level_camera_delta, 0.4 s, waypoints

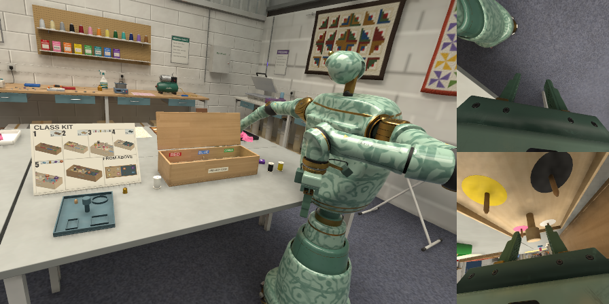R -16 513 1613, -60 71 -37, 53 0 -85, 51. L 262 357 642, 0 100 0, -37 0 -93, 49. Base. Camera 1368, 3 31 95, 99 -10 0

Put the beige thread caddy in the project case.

R490509494500500500491 L500500500 B500500500
